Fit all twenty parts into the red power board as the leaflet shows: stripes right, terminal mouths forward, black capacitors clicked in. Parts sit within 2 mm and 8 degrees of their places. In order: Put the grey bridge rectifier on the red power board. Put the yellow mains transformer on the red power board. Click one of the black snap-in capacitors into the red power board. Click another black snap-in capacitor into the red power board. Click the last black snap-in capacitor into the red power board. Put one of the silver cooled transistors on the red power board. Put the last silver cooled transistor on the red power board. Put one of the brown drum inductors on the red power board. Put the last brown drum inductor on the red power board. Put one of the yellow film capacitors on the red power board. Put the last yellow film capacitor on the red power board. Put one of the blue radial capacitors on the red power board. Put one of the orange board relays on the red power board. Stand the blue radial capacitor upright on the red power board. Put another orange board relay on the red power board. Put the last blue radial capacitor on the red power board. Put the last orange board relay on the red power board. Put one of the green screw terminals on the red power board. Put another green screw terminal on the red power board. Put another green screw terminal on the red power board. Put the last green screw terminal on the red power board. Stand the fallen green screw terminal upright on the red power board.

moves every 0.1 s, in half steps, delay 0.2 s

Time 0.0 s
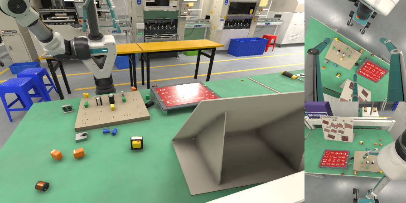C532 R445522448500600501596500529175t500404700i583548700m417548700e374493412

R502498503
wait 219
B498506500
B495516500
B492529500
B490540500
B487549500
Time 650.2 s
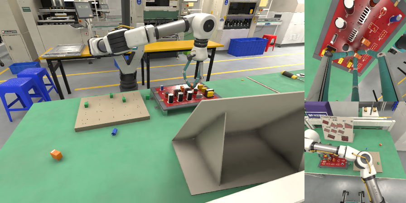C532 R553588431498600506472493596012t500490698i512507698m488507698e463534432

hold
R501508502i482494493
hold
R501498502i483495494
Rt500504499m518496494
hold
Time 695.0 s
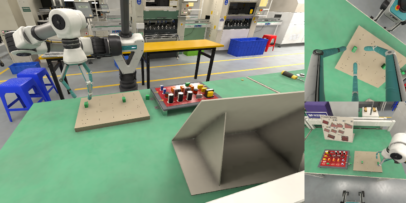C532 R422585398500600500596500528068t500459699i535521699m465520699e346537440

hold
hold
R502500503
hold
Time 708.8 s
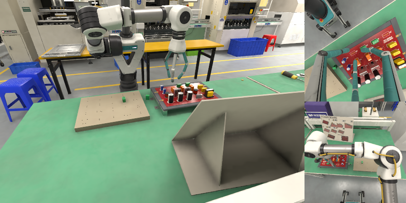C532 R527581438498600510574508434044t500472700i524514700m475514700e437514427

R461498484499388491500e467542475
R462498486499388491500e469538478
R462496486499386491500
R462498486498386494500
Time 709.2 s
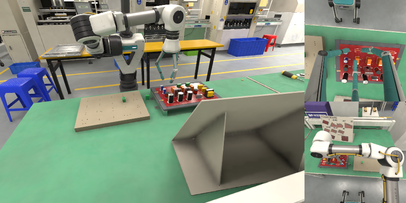C532 R521581435499600508599502490044t500472700i524514700m475514700e431521422

R463498487498386494500e468524486
R466498488498386494500e467510492
R463498487498386494500e462508493
R463498487498386494500e462502496
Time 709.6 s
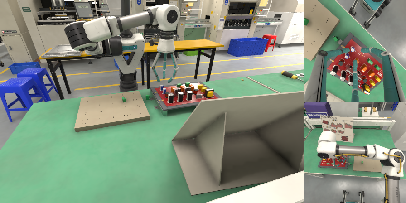C532 R514581433499600507586498550044t500472700i524514700m475514700e426526419

R463498487498386494500e462504496
R465498486498386494500e464510494
R465498486496386495500e462498498
R464500484498386497500e462508496
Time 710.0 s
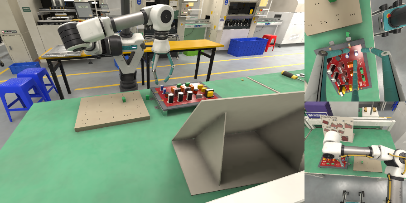C532 R508581430499600505540496592044t500472700i524514700m475514700e419526418

R462498486498388497500e462510496
R461498487498388497500e457502499
R459500485498388497500e457504499
R457500485496386498500e456512497
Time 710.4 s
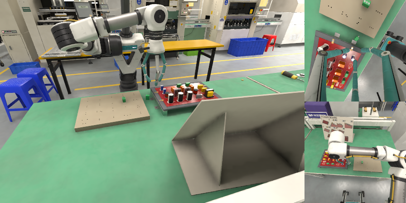C532 R502581427499600503477497597044t500472700i524514700m475514700e413527418

R455502483496388498500e453508500
R454504481497394500500e451508501
R455504483497402500500e453514500
R459506485497416500500
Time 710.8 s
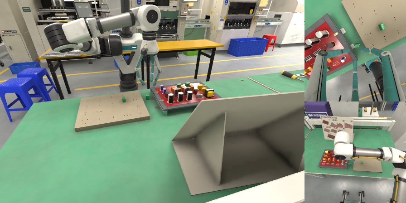C532 R495581424499600501425499566044t500472700i524514700m475514700e406527417

R465510486498430501500
R476516491498452501500
R485520496498470501500
R493516500500484500500
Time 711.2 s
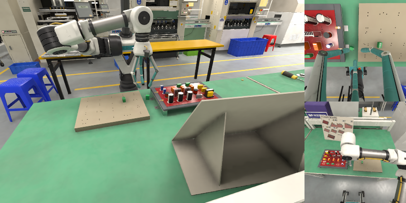C532 R488582421500600499402500522044t500472700i524514700m475514700e399530417

hold
hold
hold
hold
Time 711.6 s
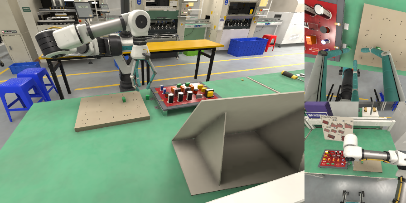C532 R486585420500600499400500508044t500472700i524514700m475514700e397533417

B500504500
B501515500
B502526500
B503529499
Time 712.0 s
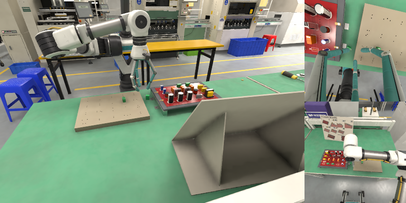C532 R487585420500600500400500508044t500472700i524514700m475514700e398533417

R512498506 B502519500
R500498503
hold
hold
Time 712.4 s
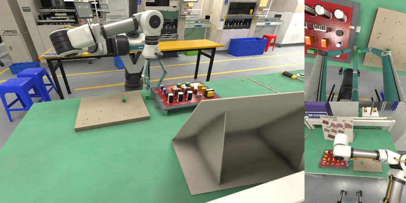C532 R499585423499600499400499508044t500472700i524514700m475514700e409533419

hold
hold
hold
hold
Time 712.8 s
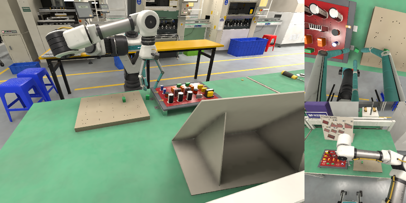C532 R495585422500600500400500508044t500472700i524514700m475514700e406533419

hold
hold
hold
R501510502
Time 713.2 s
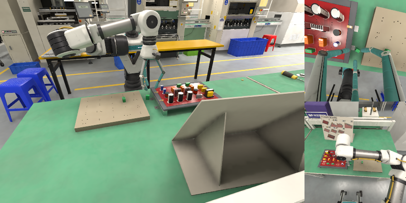C532 R496585422500600499400500508044t500472700i524514700m475514700e407533419

R500520503
R500528503
R500526503
R500518503
hold
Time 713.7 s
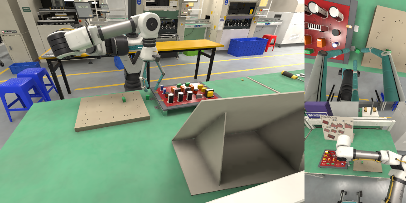C532 R496588422500600499400500508044t500472700i524514700m475514700e407535418

hold
hold
hold
Rt500505500i497498500m504498500
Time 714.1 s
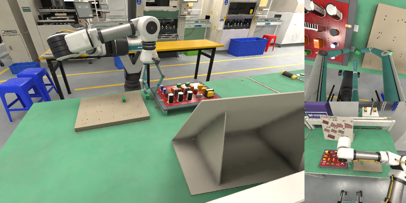C532 R496591422500600499400500508044t500472700i524514700m475514700e406536418

Rt500510498
Rt500510498
Rt500510497
Rt500510497
Rt500510497
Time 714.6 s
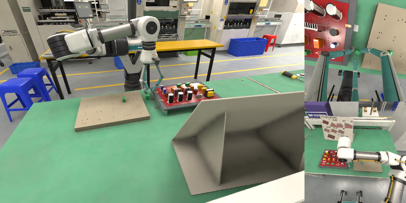C532 R496591422500600499400500508032t500482698i522513700m479512700e406536418

Rt500510497
Rt500509496
Rt500509496
Rt500509496
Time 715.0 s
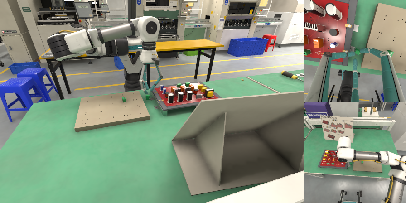C532 R496591422500600499400500508024t500495694i521512700m479512700e406536418

Rt500509496
Rt500509496
Rt500509495
Rt500509495
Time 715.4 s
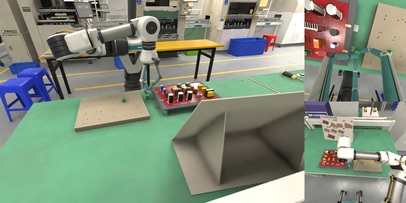C532 R496591422500600499400500508024t500506689i521512700m479512700e406536418

R501506502500502500500t500510494
R503524500t500510494
R503538500t500509494
R503546500t500509493
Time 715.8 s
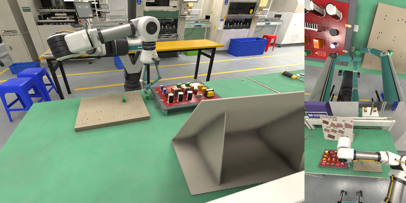C532 R496591422500600499400500508032t500519682i521512700m479512700e406536418

R502540503t500509493
R502532503t500509493
R502522503t500508493e494512499
Rt500508492
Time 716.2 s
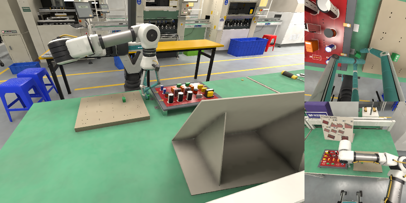C532 R496598422500600500400500509040t500531673i521512700m479512700e406540417

Rt500508493
Rt500507495
R501498502t500506496
R501498502t500506495
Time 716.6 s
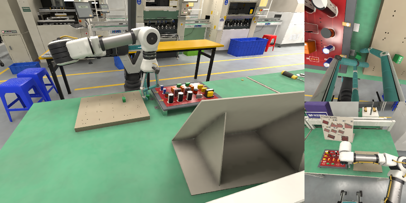C532 R496601422500600500400500509047t500541664i521512700m479512700e406541417

Rt500506495i495497501m505497501
Rt500506495i493496499m508496499
Rt500505496i492495499m508495499
Ri492495498m509495498
